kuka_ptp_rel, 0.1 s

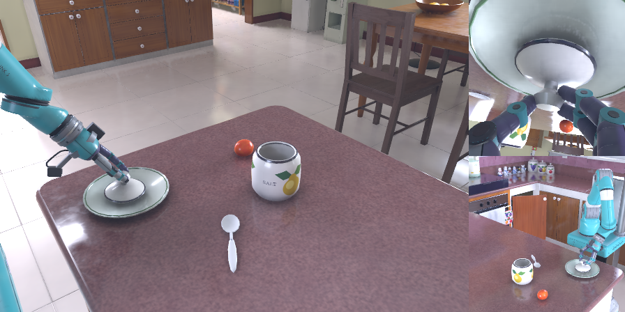R joints -45 28 120 -76 44 6, 420 182 60, 53 -25 -81, 18 97 -18, 18, tips 0 -16 122, 10 17 123, -10 16 123. Torso joints 531. Camera 219 -510 513, 49 70 -52, 81 -59 -2

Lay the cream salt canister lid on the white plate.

PTP_REL {A1 0.00, A2 0.10, A3 0.02, A4 -0.12, A5 -0.05, A6 0.19}
GRIP(3.0)
